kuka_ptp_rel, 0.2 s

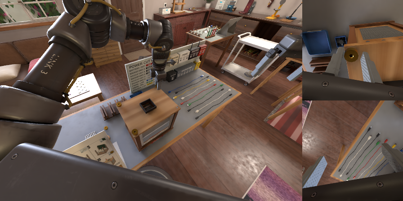R joints 142 33 -132 89 -84 41 132, 521 -361 1232, 0 0 -100, 0 100 0, 110. L joints 113 2 -120 76 -67 29 -80, 588 72 1042, 0 0 -100, -90 -44 0, 35. Torso joints 764. Base. Head 12 50. Camera 126 16 1455, 63 13 -77, 21 -98 0

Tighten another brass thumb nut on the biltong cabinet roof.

R: PTP_REL {A1 -0.02, A2 -0.12, A3 -0.04, A4 -0.16, A5 -0.03, A6 0.08, A7 -0.10}
L: PTP_REL {A1 -1.75, A2 0.51, A3 3.36, A4 -1.63, A5 -3.73, A6 -1.86, A7 21.67}
